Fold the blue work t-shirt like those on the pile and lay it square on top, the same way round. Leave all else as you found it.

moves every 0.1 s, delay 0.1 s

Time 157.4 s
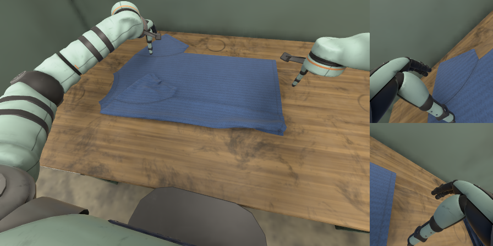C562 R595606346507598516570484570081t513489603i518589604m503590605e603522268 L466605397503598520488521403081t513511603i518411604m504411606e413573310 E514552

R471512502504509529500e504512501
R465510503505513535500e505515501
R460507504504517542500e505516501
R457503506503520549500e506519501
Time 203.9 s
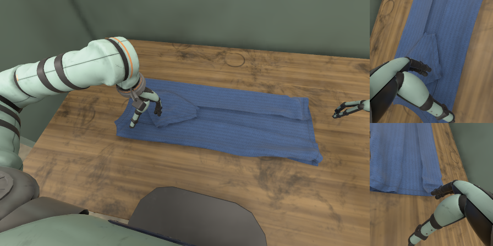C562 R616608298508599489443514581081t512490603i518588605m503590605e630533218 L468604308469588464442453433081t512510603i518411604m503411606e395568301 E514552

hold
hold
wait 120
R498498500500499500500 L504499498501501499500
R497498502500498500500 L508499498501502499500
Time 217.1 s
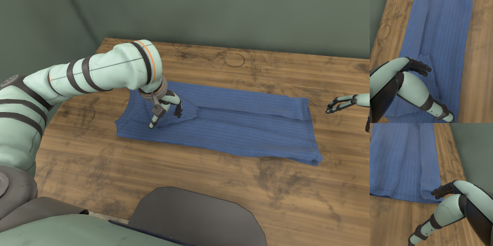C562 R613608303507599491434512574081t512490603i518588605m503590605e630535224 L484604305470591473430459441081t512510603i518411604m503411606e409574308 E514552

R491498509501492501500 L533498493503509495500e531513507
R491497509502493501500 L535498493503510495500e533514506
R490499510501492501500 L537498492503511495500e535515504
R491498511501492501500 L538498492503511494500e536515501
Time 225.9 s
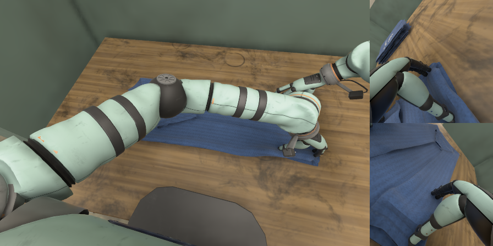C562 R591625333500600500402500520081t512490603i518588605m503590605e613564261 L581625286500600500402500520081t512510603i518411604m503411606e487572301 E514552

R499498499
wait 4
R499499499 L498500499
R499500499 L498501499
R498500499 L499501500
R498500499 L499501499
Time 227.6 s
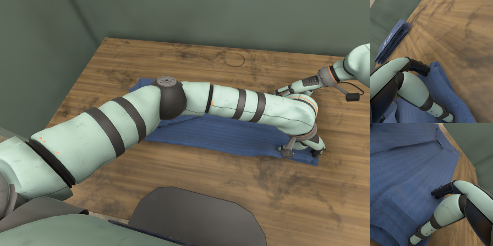C562 R591627333499600500402499520081t512490603i518588605m503590605e613566261 L581627286500600500402500520081t512510603i517411604m503411605e487573300 E514552

R497501499500500499500t501518504i500490502m500494501 L496501501t500493502i500506502m500501500
R497502499t501519503i500489502m500493501 L496501501t500487502i500510502m500502500
R498502499t501517503i500489502m500494501 L497502500t500482503i500513503m500505501
R498503500t501513501i500492501m500495501 L497502500t500481502i500513502m500506501
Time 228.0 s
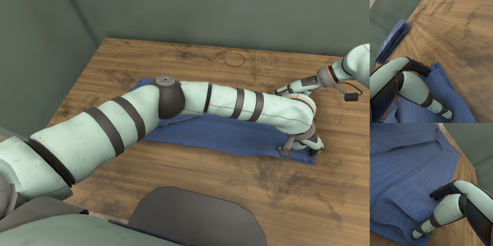C562 R590627334500600501402500520069t512501606i518580607m503585605e613566261 L581627286500600500402500519079t513505605i517415606m503413605e486573301 E514552

R497503500t501511500i500493500 L497502500t501483501i500511501
Rm500498500 L497503501i500509500
R498503500m500498500 L497503501i500507500m500502500
R497503500t501507499i500496500 L497503501t501491499i500506500m500502500
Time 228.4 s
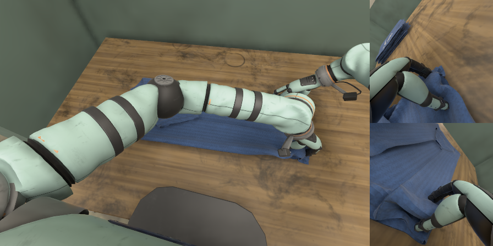C562 R590627334500600500402500520053t512511607i518573607m503579606e613566262 L580626287500600500402500520056t512491607i517426607m503419606e486573302 E514552

R497502499i500496500m500498500 L497502501m500502500
R497502499t501506498i500496499m500498499 L496502500t501492499i500506500m500502500
R497502500t501506498i500495499m500497499 L496502500t501492498i500507499m500503499
R496502500t501509497i500490498m500493499 L497502500t501492498i500507499m500504499
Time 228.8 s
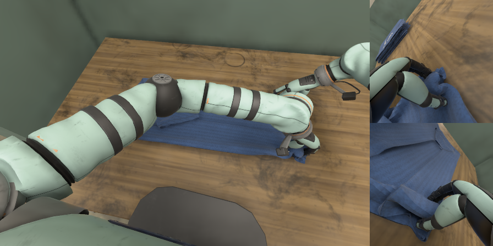C562 R588627334500600500402500520046t512515606i518571607m503577606e613566262 L579626287500600500402500519049t513486606i517428607m503421606e484573303 E514552

R497501499t501510497i500489498m500489499 L497501500t501487496i500514497m500511498
R497501499t501509498i500489498m500489500 L496501500t501486496i500514497m500512499
R497501499t500503499i500494499 Lt500491498i500510498
R497501499 L497501499t500497499m500506500
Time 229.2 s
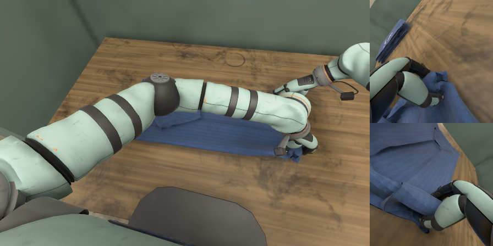C562 R587627334500600500402500520027t513524603i518561605m503567604e612566262 L577626287500600500402500519028t514476603i517440605m503431604e483573303 E514552

R497501499t500497501i500501500 L496501499t500501501
R497501499t499493502i500502501m500498501 L496501500i500502500
R496501499i500503501m500498501 L496501500t500501501
R496502500t500497501i500500501m500498501 L496501500t500498500i500503500m500502500
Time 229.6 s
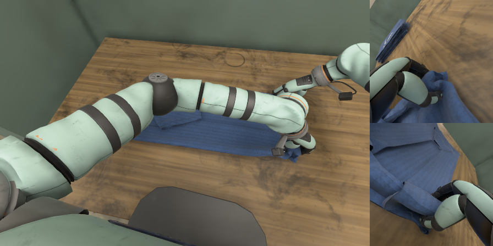C562 R586627334500600500402500520027t513521604i518559605m503562605e612566262 L576627287500600500402500520022t513474603i517443604m503437604e482574304 E514552

R497502500t500502500m500499500 L496502500t500492498i500507499m500505500
R497502499t501510498i500495499m500498499 L496502500t501489497i500510498m500506499
R497503500t501517496i500491498m500496499 Lt501489497
R497502500t501518495i500490498m500495499 L497502501t501490497i500509498m500504499
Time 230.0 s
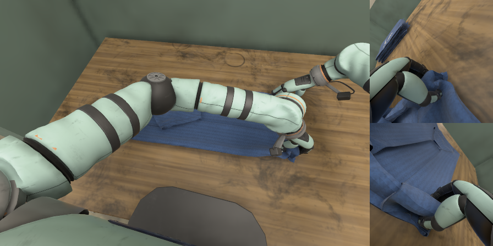C562 R585627335500600500402500520026t513521604i518558605m503560605e612566262 L575627287500600500402500520016t513471602i517445604m503440604e481574305 E514552

R496501499i499492498m500496499 L496502501i500509498m500503500
R497501499t501509497i499494498m500496499 L496502500t501491497i500510498m500503500
R497501499i499494499 L496502500t501491497m500503500
R496502500m500497500 L496502500t501490497
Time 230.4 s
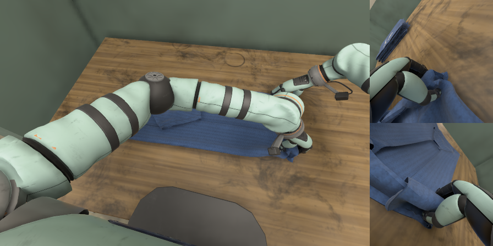C562 R584627335500600500402500520008t514533601i517551604m503556603e612566262 L575627288500600500402501519012t513469602i518446604m503443604e480574305 E514552

Rt501508498i500494499m500497500 L495502500i500510497m500503499
R497502499t501509497i500494498m500497500 Lm500503499
R496502499t501510497i500494498m500497500 L496502501t501489496i499511497m500504499
R497502500i500493498m500497500 L496502501
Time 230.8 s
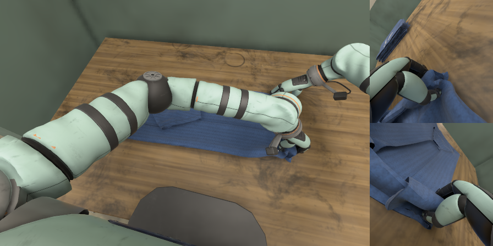C562 R583627335500600500402500520006t514533602i517550604m503553604e611566263 L573627288501600500402501519011t513469603i518447605m503444604e479574306 E514552

hold
Rt501511496m500497499 L498501500i500511497
R499502499i500492497m500496499
Lt501488496
L498502500
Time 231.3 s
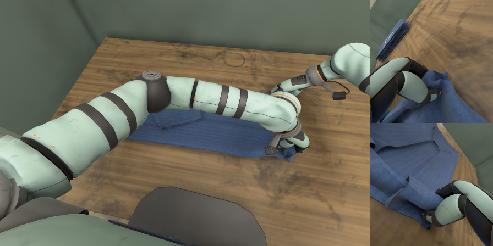C562 R583627335500600500402500520006t514533602i518550604m503552604e611566263 L573627288500600500402500519011t513470603i518447605m503445604e479574306 E514552

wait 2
R498501499
R497499500 L497499500m500504499
R495496500t501512496 L494496501500501500500
R492493500500500499500 L492493501i499511496
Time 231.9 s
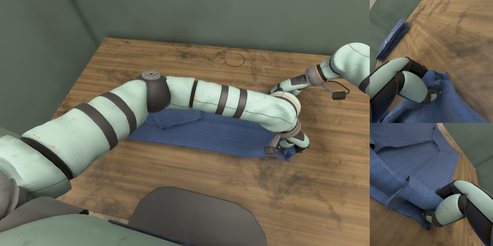C562 R582627335500600500402500520005t514533602i518550604m503552604e611566263 L572626288500600500402500520011t513469603i518447605m503445604e477574307 E514552

R491490501 L491490500500500499500
R490487501500500499500 L489488500
R488486500500500499500i499491497m501496499 L488487500500500499500
R487485501500500499500 L487486501500500499500
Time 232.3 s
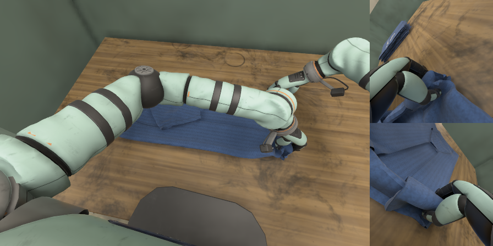C562 R579624335501600500402501520005t514534603i518550604m503552604e611564263 L569623288501600500402501520010t513470603i517448605m503445604e474572308 E514552

R486484502499500498500t500512495 L486485502500500499500
R484483502 L485483502499500498500
R483483502500500499500 L484483502
R483482502500500498500 L483482502500500499500
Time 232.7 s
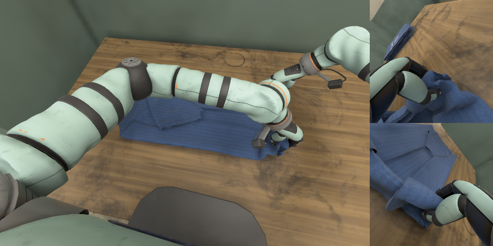C562 R573617337504600499402504520005t514534603i517550604m504551604e610560265 L563617289504600499402504520010t513470603i517448605m503445604e468570312 E514552

R482481502 L482481501500500498500
R481480502500500498500 L480481502
R480480503 L480481503499501499500
R479480503499500498500 L480480503499501498500
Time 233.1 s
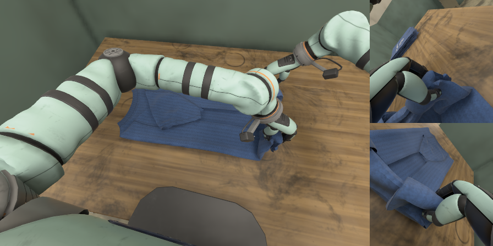C562 R566610338506600499402506520005t514534603i517550604m504551604e609556268 L556609291506600499402506519010t513470603i517448605m503445604e460566316 E514552

R478481503e488486512 L479481502499500498500
R478480503500500498500e488486511 L478481502499500498500
R478480503500500498500 L478481502
R478481502500500498500 L479481503500500499500
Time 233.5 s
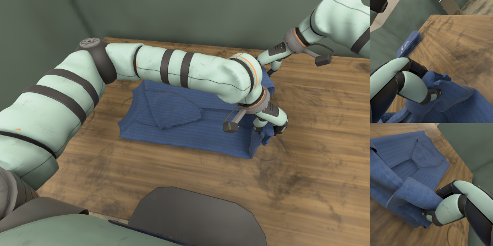C562 R557601340509600498402509520005t514534603i517550604m504551604e605550272 L547601292510600498402510520010t513470603i517448605m503445604e450562318 E514552

R479482502 L479482503500500498500
R479482503500500498500 L479483503
R479483503 L479484502499500499500
R480484503500500499500 L480484502499500498500
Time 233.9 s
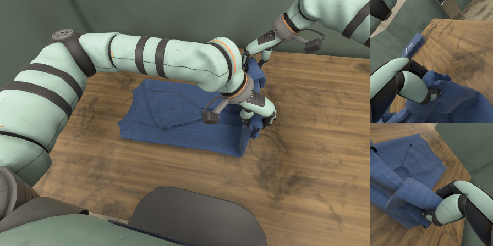C562 R548594342512599498403512520005t514534603i517550604m504551604e599545276 L538593294512599498403512520010t513470603i517448605m503445604e440557320 E514552

R481485503500500498500 L481485502
R482486502 L482486502499500499500
R483487502500500499500 L484487502
R484488502500500499500 L485489502500501499500
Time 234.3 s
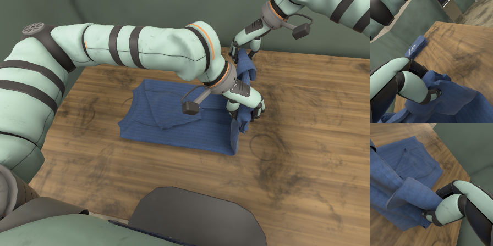C562 R540588344515599497403515520005t514533603i517550604m504551604e593541280 L530587296515599497403515519010t513469603i517448605m503445604e431554319 E514552

R486489501 L486490502500501499500
R488490501500500499500 L488490501500500499500
R489491500 L490492500
R491492500500500499500 L491493500499500499500
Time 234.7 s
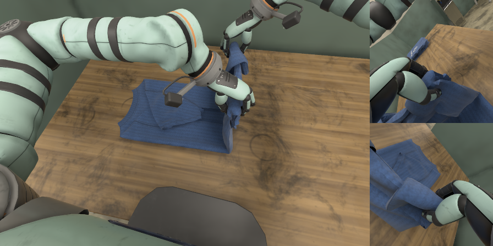C562 R534583345516599497403516520005t514533603i517550604m504551604e588539283 L524583297516599497403517520010t513469603i517448605m503445604e424551318 E514552

R493494500 L493494500
L496496500
L499498499
hold
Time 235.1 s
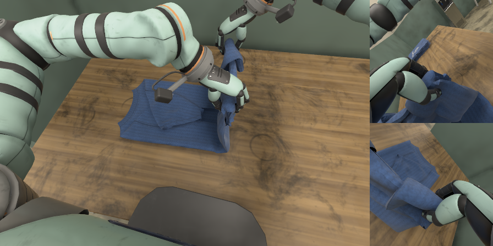C562 R531581346517598497403517519005t514533603i517550604m504551604e585538284 L521581298517598496404518520010t513469603i517448605m503445604e420550317 E514552

hold
R500498498
hold
L501499498
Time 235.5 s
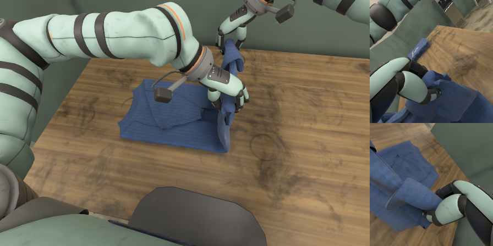C562 R531581346517599497403517520005t514533603i517550604m504551604e585538284 L521581298517598496404518520010t513469603i517448605m503445604e420550317 E514552

hold
hold
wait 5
R501498499 L501499499
R502498499 L503499498 B500502500
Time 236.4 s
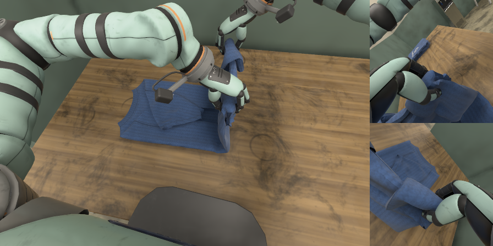C562 R531581346517599497403517520005t514533603i517550604m504551604e585537284 L521581298517598496404518520010t513469603i517448605m503445604e420550317 E514552

R503499498 L504499498 B499504500
R504499498 L504498499 B499505500
R505498498 L504498498 B499505500
R506498498 L506499498 B499506500
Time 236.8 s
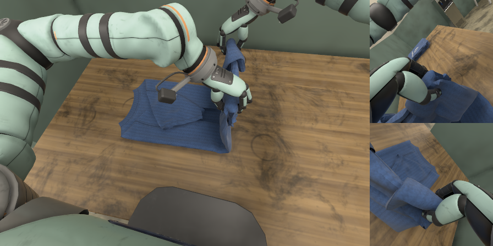C562 R532581346517599497403517520005t514533603i517550604m504551604e586538283 L523581297517598496404518520010t513469603i517448605m503445604e422550317 E514552

R508499498e502498499 L508499498 B499508501
R509499498 L509498498 B499509501
R509498498 L509498498 B499510500
R510498497 L510498497 B498511500
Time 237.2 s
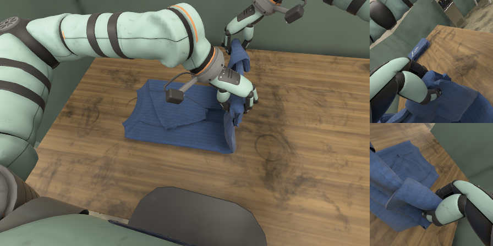C562 R536582346517599497403517520005t514533603i517550604m504551604e588537282 L526581297517598496404517520010t513469603i517448605m503445604e425551318 E514552

R511498497 L511499498 B498512500
R512498497 L512499497 B498513501
R513499498 L513498497 B498513501
R513499498 L513498498 B498514500
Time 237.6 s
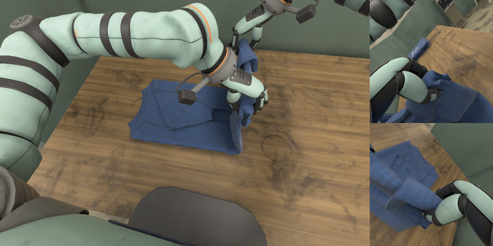C562 R541582345517599497403517520005t514533603i517550604m504551604e592537280 L532581296517598496404517520010t513469603i517448605m503445604e432550320 E514552

R514498497 L514499498 B498515500
R515498497 L515499498 B498515501
R515498497 L515498497 B498516501
R515499497 L515498497 B498516500
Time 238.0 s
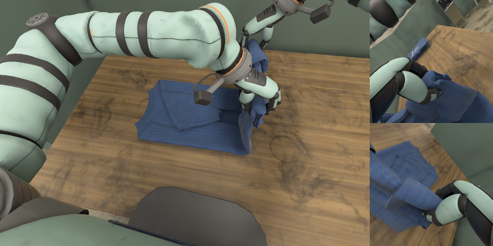C562 R547581344517599497403517520005t514533603i517550604m504551604e595538278 L538581296517598496404517520010t513469603i517448605m503445604e438551320 E514552

R515498498 L515498497 B497516500
R516498497 L516498497 B497517501
R516498496 L515498497 B498517501
R515499498 L514499498 B498516500
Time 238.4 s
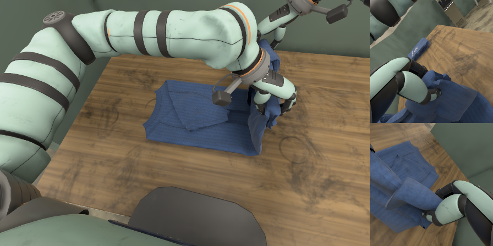C562 R554581343517599497403517520005t514533603i517550604m504551604e599538276 L545581295517599496404517520010t513469603i517448605m503445604e445550320 E514552

R515499499 L515499498 B497516500
R516498497500500499500 L516498497 B497516501
R515498496 L515498496 B498516501
R514498497 L514499497 B498516500
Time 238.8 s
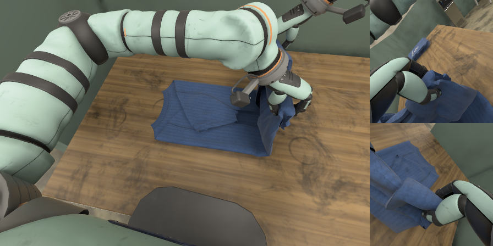C562 R561582342517598497403517520005t514533603i517550604m504551604e602539274 L552581294517598496404517520010t513469603i517448605m503445604e452550320 E514552

R513498498 L513499498 B498515500
R512499498 L513498498 B498514501
R513499498e502499498 L513498498 B498514501
R513498497e502498498 L512498497 B498513500
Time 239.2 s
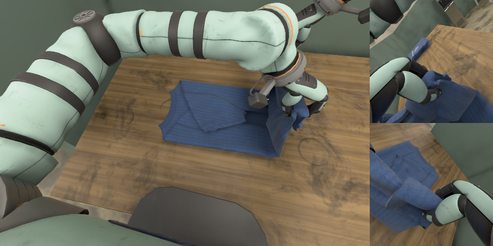C562 R568582342517598497403517519005t514533603i517550604m504551604e604539271 L559581293517598496404517520010t513469603i517448605m503445604e459550318 E514552

R511497497 L510498498 B498512500
R510498498 L510498498 B498511501
R509499498 L509499498 B499510500
R508499498 L508499498 B499510500
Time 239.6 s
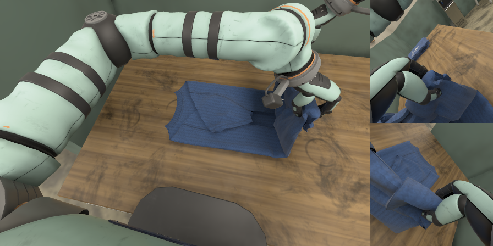C562 R573582341517598497403518519005t514533603i517550604m504551604e606538270 L563581293517598496404517520010t513469603i517448605m503445604e463550317 E514552

R507499499 L507498499 B499509500
R505498498 L505498498 B499507500
R504497498 L505498498 B499506500
R504498498 L505499498 B499505501
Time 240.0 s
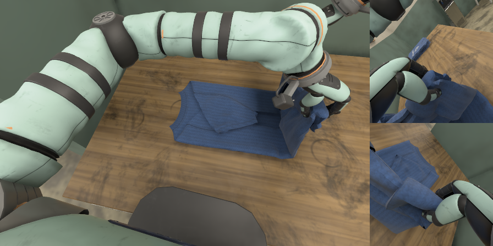C562 R577582341517598497404518519005t514533603i517550604m504551604e607539269 L567581292517598496404517520010t513469603i517448605m503445604e467550316 E514552

R503498498 B499504501
L501498499
R500498499 L500498499
Lt501487496
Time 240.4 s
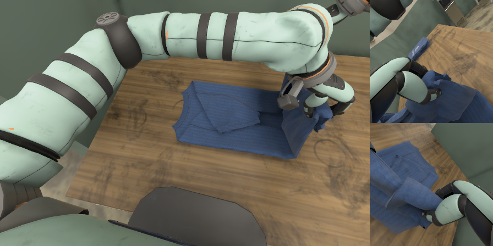C562 R578582341517598497404518519005t514533603i517550604m504551604e608539269 L569581292517598496404518520010t513469603i517448605m503445604e468550316 E514552

hold
hold
Li500511496
Lt501487495
